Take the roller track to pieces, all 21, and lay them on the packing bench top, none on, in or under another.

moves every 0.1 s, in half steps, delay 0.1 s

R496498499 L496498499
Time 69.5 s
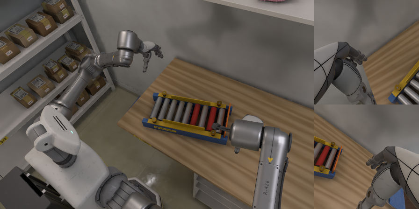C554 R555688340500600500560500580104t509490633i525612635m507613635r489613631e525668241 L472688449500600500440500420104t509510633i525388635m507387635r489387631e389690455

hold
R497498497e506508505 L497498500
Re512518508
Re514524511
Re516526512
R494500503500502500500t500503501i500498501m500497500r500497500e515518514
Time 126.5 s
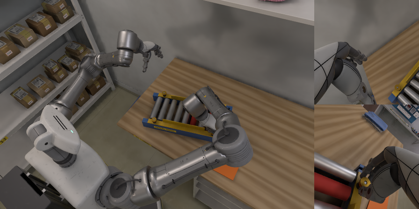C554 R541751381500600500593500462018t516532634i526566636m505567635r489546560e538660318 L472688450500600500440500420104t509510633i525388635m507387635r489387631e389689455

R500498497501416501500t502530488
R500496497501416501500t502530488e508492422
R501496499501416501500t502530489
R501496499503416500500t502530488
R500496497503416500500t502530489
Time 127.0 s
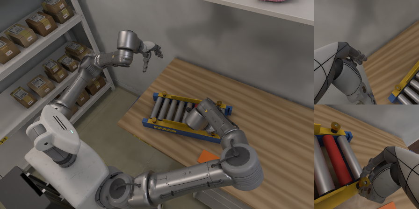C554 R541751381500600499592501538018t516532634i526566636m505566635r489546560e539657299 L472688450500600500440500420104t509510633i525388635m507387635r489387631e389689455

R499494499501416501500t502530488
R500494500503426503500t502530488e497504448
R500492500503442503500t502530488m501488494
R500492500503464503500t502530488
R500492500t502530488i496483493
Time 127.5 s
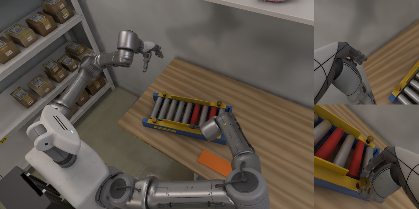C554 R541751381501600499546501589018t516532634i527566636m506567635r489546560e539658283 L472688450500600500440500420104t509510633i525388635m507387635r489387631e389690455

R500492500501498501500t502530489
R500492500501500501500t502530488
Rt502530489
Rt502530489
Rt502530489
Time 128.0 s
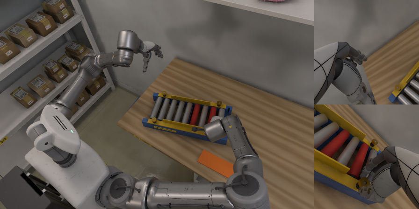C554 R541751381500600500539500592018t516532634i526566636m507567635r489546560e539659281 L472688450500600500440500420104t509510633i525388635m507387635r489387631e389689455

Rt501515495i498491497m500494497
Rt500500499i500499500m500499500
Rt500499500i500501500m500501500
hold
Rt500501500i499500500m500501500
Rt500500499i500500499m500501500
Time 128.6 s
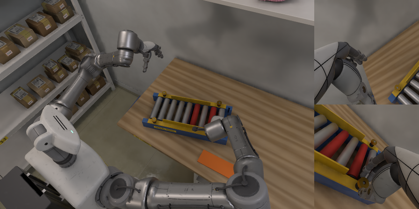C554 R541750381500600500540500592023t515530634i526569636m507569635r489546560e539659281 L472688449500600500440500420104t509510633i525388635m507387635r489387631e389689455

R497498500t499496500i500504500m500504500r500500501
Rt499493500i499510499m500508500r500498505
Rr500499506
Rt500498500i500504500r500499506
Rr500499506
Ri500499500
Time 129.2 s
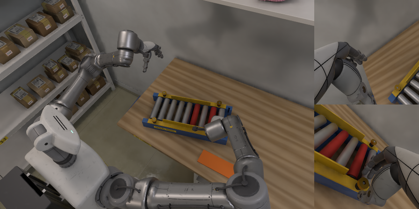C554 R541750381500600500540500592038t514523634i525578635m507577635r489545566e539659281 L472688450500600500440500420104t509510633i525388635m507387635r489387631e389689455

R496498499500512500500i500499500r500499503
R496498499500532500500
R497498500499558499500
R499496501499584499500
R499496501499600499500e500490591
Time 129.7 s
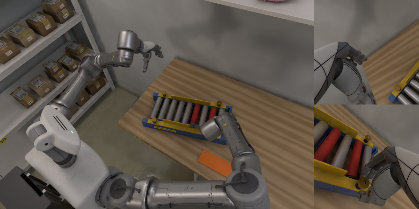C554 R541751381499600500566501575037t514524634i526577636m507577635r489543571e539658287 L472688449500600500440500420104t509510633i525388635m507387635r489387631e389689455

R497496503500604497500
R497498500498604496500
R496498499497606497500e492506611
R496498499497606500500
R496500499497606500500
